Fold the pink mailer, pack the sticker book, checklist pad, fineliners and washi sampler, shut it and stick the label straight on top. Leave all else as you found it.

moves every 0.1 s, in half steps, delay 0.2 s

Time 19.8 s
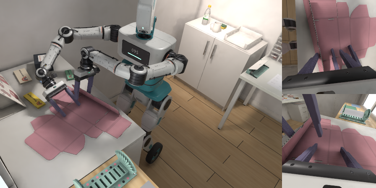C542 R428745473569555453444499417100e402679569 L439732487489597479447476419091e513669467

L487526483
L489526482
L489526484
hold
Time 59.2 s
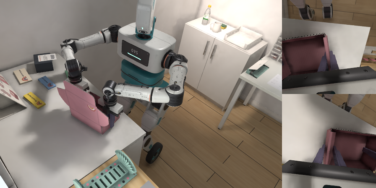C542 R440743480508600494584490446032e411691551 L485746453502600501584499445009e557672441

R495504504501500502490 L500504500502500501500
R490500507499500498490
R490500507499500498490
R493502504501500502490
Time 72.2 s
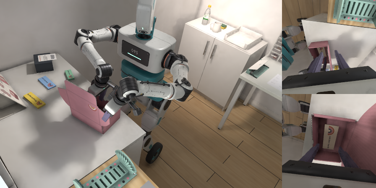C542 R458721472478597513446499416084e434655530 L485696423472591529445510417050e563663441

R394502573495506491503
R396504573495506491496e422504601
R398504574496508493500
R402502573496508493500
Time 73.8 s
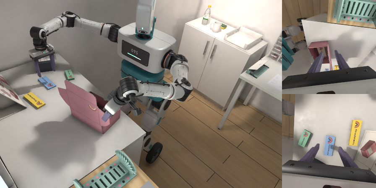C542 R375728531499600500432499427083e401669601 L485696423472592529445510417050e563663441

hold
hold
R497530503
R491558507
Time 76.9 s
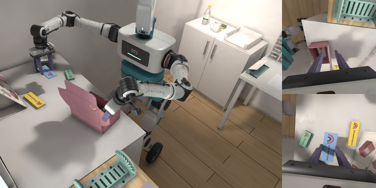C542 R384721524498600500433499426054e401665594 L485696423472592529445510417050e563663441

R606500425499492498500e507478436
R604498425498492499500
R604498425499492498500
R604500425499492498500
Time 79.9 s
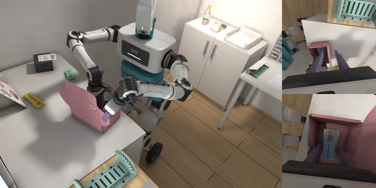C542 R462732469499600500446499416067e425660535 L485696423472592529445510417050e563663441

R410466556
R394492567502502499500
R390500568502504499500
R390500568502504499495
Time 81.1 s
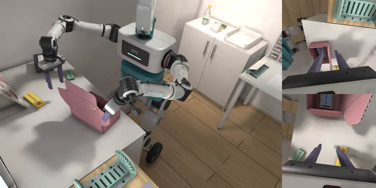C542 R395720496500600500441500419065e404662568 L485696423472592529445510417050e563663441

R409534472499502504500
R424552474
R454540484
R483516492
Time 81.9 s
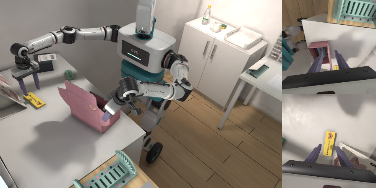C542 R369729489499600500440499420065e411668551 L485695423472592529445510417050e563663441

R496528501
R493558504
R493570504500502500500
R497564503
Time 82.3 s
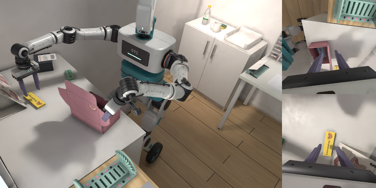C542 R369733489499600500440499420065e410671551 L485696423472592529445510417050e563663441

R501552502
R500538500
R499520498
hold
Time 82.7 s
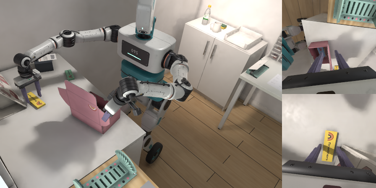C542 R368746490499600500439499421065e409676553 L485696423472592529445510417050e563663441

R500500500
R500500500500500500460
R500500500500500500460
R500500500500500500460
hold
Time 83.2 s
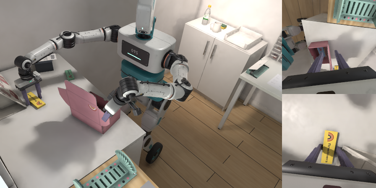C542 R368748490499600500439499421065e409677552 L485696423472592529445510417050e563663441

hold
R500500500500500500490
R500500500500500500490
R500500500500500500490
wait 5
R500444500
R506392500
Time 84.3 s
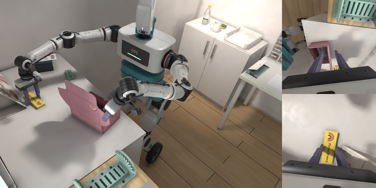C542 R368748490499600500439499421048e409677552 L485696423472592529445510417050e563663441

R533380507500498500500
R564406515502496499500e485444552
R586440524
R604472529501496498500
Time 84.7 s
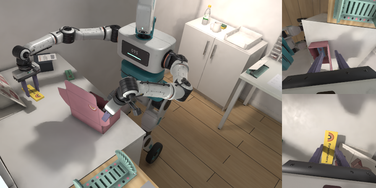C542 R373728490498600499440498420048e407665558 L485696423472591529445510417050e563663441

R614486528
R622488526499496498500
R629490514
R630492497501496496500
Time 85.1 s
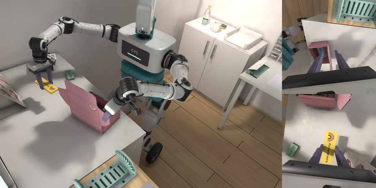C542 R395721496497600499442498419048e403661571 L485696423472591529445510417050e563663441

R627496473e517480458
R621500449501496498500
R615502437
R612502431499496498500
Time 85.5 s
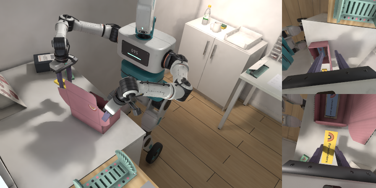C542 R422719494498600499444499417048e407658564 L485696423472592529445510417050e563663441

R609502430
R609504430
R600522435
R586548443
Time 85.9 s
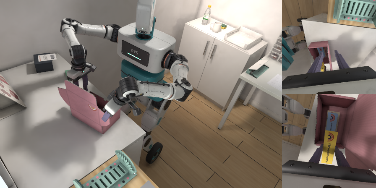C542 R447719479499600500446499416048e418656544 L485696423472592529445510417050e563663441

R554574464
R521590486
R499580498e495530495
R496556501e494522500
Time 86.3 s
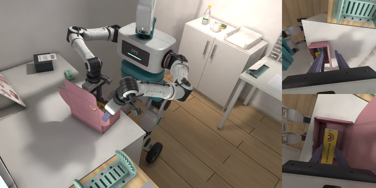C542 R462731469498600500446499416048e426663534 L485696423472592529445510417050e563663441

R498530501e498512499
Re499506498
R500500500
hold
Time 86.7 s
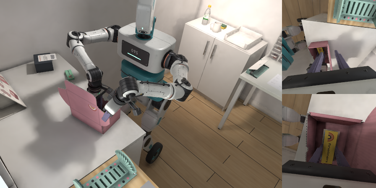C542 R462742469499600500446499416048e425666534 L485696423472592529445510417050e563663441

R500500500500500500515
R500500500500500500513
hold
hold
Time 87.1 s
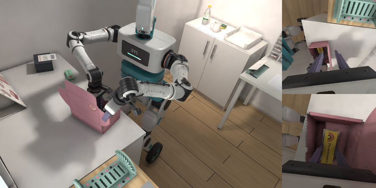C542 R462742469499600499446499416058e425666534 L485696423472592529445510417050e563663441

R500498500
R500460500
R500408500
R487394520
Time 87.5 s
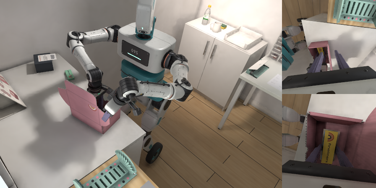C542 R462739469499600499446499416061e425665534 L485696423472592529445510417050e563663441

R468414550500500500508
R447450577502506499500
R434480597502512499500
R430500605502518499500
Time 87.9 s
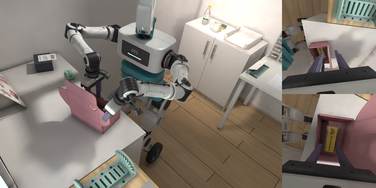C542 R456721478499600499444498417061e419656544 L485696423472591529445510417050e563663441

R428504607502522499500e443502609
R426504608502524499500e453504615
R427502610502524499500e461512621
R427504612502524501500e472518622
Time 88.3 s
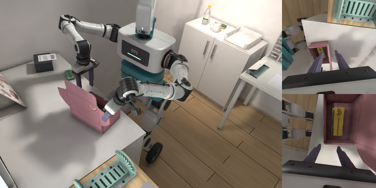C542 R440720501499600498432498426069e406656568 L485696423472591529445510417050e563663441

R427506610504522501500e482522621
R428506607504522499500
R428506605502524499500
R426506608502524499500
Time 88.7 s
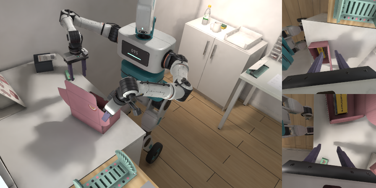C542 R425721524499600499421498439069e401662596 L485696423472591529445510417050e563663441

R429506609502524501500
R437524601502518501500
R445548586502512501500
R464544556
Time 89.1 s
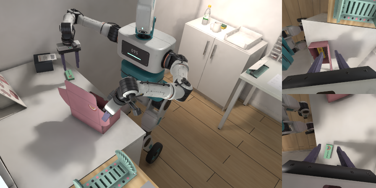C542 R410723546499600499412498452069e406671620 L485696423472591529445510417050e563663441

R486520523
hold
R500502500502500499500
hold
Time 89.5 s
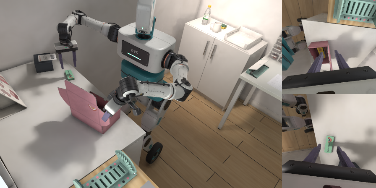C542 R405729554498600500411498455069e409675627 L485696423472592529445510417050e563663441

hold
R499520502
R495548505
R495564505
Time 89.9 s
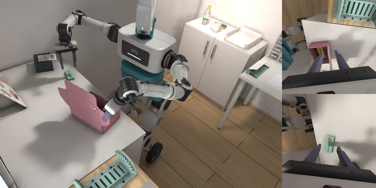C542 R405731554499600500411499455069e409676628 L485696423472592529445510417050e563663441

R497566505
R499556502500502500500
R498542501
R498526499
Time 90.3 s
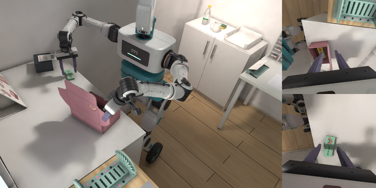C542 R404744555499600501411499455069e410678629 L485696423472592529445510417050e563663441

hold
hold
R500498500500500500460
R500500500500500500460
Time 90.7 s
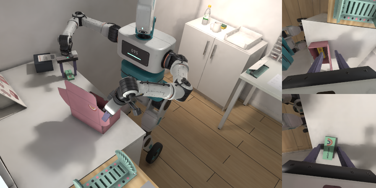C542 R404747555499600501411499455069e410678629 L485696423472592529445510417050e563663441

R500500500500500500460
R501500502500500500460
R501500502500500500460
R500500500500500500490
R500500500500500500490
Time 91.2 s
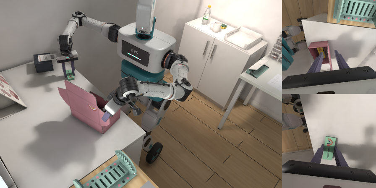C542 R404747555499600501411499455041e410678629 L485696423472592529445510417050e563663441

R500500500500500500490
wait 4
R499446498
R503392495
R515378481500494500500e488470472
R528396461500488500500e478458450
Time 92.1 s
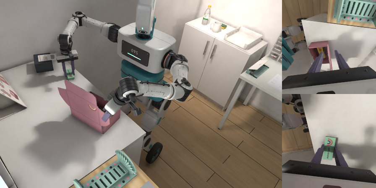C542 R404740555499600500410499455040e409677629 L485696423472592529445510417050e563663441

R547432431502482499500
R565470405502478499500
R574490392500474500500
R573496390498474499500
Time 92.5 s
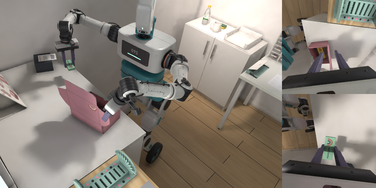C542 R412721544498600501416499447040e403667613 L485696424472592529445510417050e563663441

R573498390498476499500e494462381
R573500390498476499500e505464378
R576500392498474499500e516470379
R576500393498474499500
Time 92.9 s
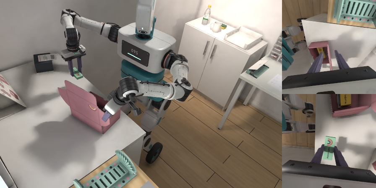C542 R428720520498600501427499432040e402659586 L485695423472592529445510417050e563663441

R574500392496474499500
R573500390496476499500
R571500391498484501500
R569502391
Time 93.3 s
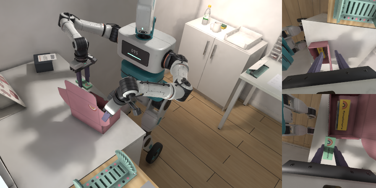C542 R444720497499600500442500419040e409656559 L485696423472592529445510417050e563663441

R568514394
R560532404
R537560440
R511580474e507534481
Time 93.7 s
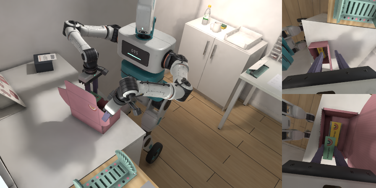C542 R459722475498600501445500416040e424658537 L485696423472592529445510417050e563663441

R498574494e493528498
R498550499498500499500
R500524500
hold
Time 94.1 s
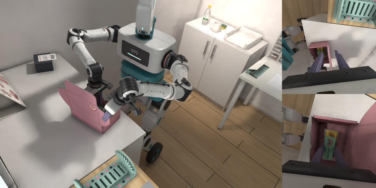C542 R462737469498600500445499416040e425664534 L485696423472592529445510417050e563663441

hold
R498502501500500500515 L494518510499502498495
R498494501500500500513 L486534518
R498452501 L484542517
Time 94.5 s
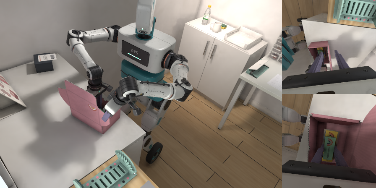C542 R462739469498600499445499416040e425664534 L485696424472592529445510417050e563664441

R499404498500500500490 L487540514500500500460
R505380495496500501460 L494524508501500502460
R507380490493500504467 L497508503501500502476
R509380487484500509500
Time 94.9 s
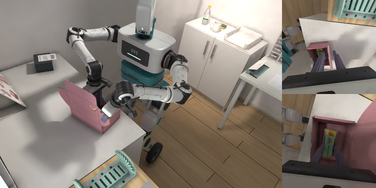C542 R462725469498600499445498416022e427656535 L482704427473592529445510417013e563668440

R513380486476502511500
R511380487470502512500
R510380483470502512500
R509384473470502512500
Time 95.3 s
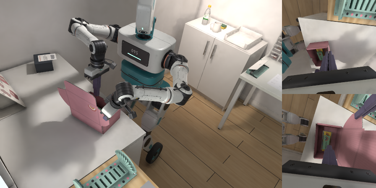C542 R465699466492598485445483418000e430643540 L482705427473592529445510417002e563668440

R508390460472502512500e537446513 L500500500
R498410434470502512500
R487434410471502514500
R480464391473500514500
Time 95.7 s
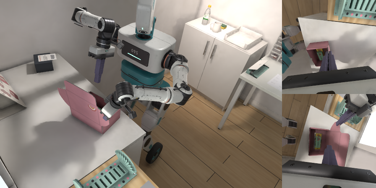C542 R466674459483591463447460425000e438632542 L482705427473592529445510417002e563668440

R476488386476500511500 L500500500500500500500
R478522400485500506500
R483548424
R491562459
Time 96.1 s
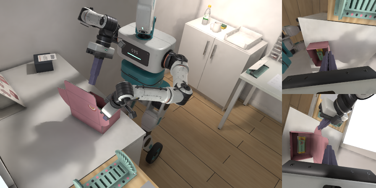C542 R462667436475582448450443434000e447635534 L482705427473592529445510417002e564668440

R496562487
R498540499
hold
hold
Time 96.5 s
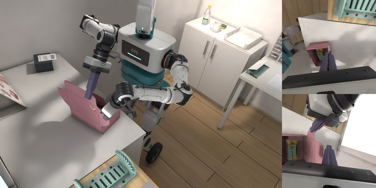C542 R460679429474581447451442435000e445640531 L482705427473592529445510417002e564668440

hold
R521500531
R540498560
R543502565
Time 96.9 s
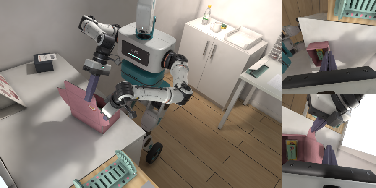C542 R461680429475581447451442435000e444639532 L482705427473592529445510417002e564668440

R537514556
R532530547
R524542541
R519554532
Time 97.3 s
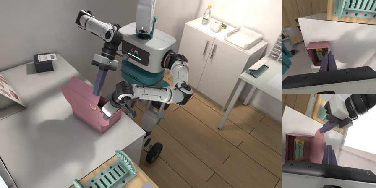C542 R469682442474580446451441436000e439636537 L482705428473592528443509418002e564668440

R510558522
R505552509
R498534501
R491478490
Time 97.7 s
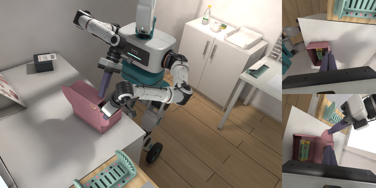C542 R472692447474580446451441436000e436638538 L482705428473592528443509418002e564668440

R479426485503500497500
R454414498506498490500
R429436522512496482500
R411466544516494475500
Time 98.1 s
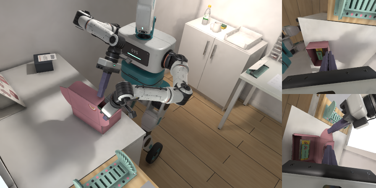C542 R469684446476582447450443434000e436636540 L482705427473592529445509417002e564668440

R402488559519494470540
R400500565522494467540e436530553
R402502565522492467540
R401506563522492467540
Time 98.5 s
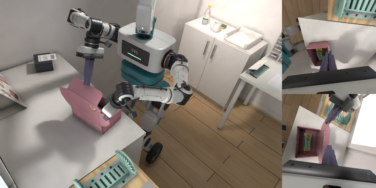C542 R450677456495590457444462426000e422641551 L482705427473592529445510417002e564668440

R400516559522494469523
R406542541520494469500
R416566519520492469500
R431580505518494474500
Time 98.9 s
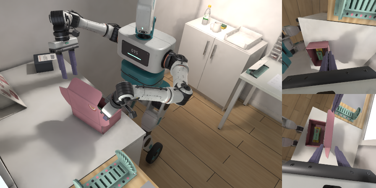C542 R428679469521594473442489419050e414650554 L482705427473592529445509417002e564668440

R448576498512496484500
R470548498
hold
R500500500501500502500 L500500500
